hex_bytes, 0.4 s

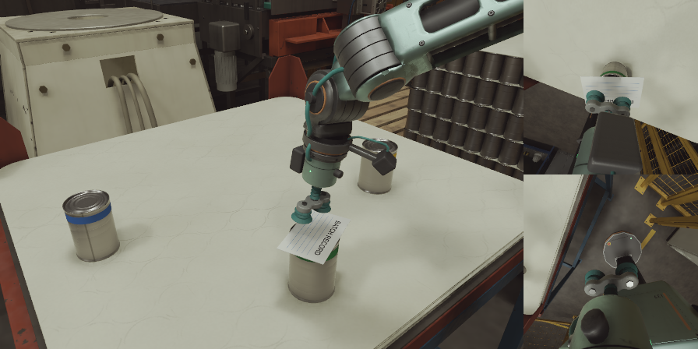R 596 211 474, 0 100 0, 99 0 -15, 40. L 74 356 527, -13 99 2, 70 8 71, 40. Camera 532, -1 48 88, 100 1 0

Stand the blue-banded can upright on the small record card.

8008008008008008000009D66576F598BA37A71000
